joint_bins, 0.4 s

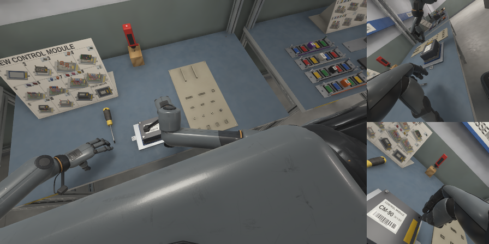R joints 8 28 -61 103 -22 -69 74, 457 -52 972, 9 -5 -99, 100 -2 10, 0, tips 17 39 124, 24 54 125, 6 54 125, -13 41 60. L joints -4 71 -40 107 104 -25 -69, 372 280 921, 7 -12 -99, -47 87 -14, 96, tips 17 16 120, 29 -109 121, 6 -110 123, -18 -110 119. Torso joints 907. Base. Head -20 66. Camera 106 -19 1638, 38 -14 -91, -35 -94 0

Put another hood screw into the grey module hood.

129 123 125 113 123 136 134 1 128 128 128 128 128 128 128 128 128 128 128 128 128 128 129 127 129 127 127 255 128 128 128 128 128 128 128 128 128 128 128 128 128 128 128 128 128 128
